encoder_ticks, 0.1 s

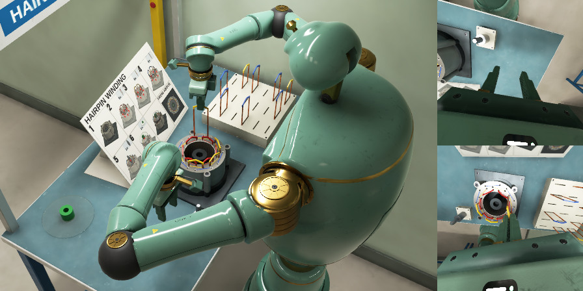R joints 84 34 -82 105 -135 117 11, 428 -135 274, 0 -1 -100, 35 -94 1, 2. L joints 86 54 -98 130 110 -99 107, 329 207 221, -1 0 -100, 0 100 0, 44. Torso joints 496. Base. Camera -148 823 1334, 31 -59 -74, -87 -49 2
2999,2439,1110,3247,511,3374,2172,2,3030,2664,929,3524,3300,923,3263,44,496,0,0,2048

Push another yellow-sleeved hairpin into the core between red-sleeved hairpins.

2996,2448,1111,3261,510,3374,2177,0,3030,2664,929,3525,3300,923,3264,44,496,0,0,2048
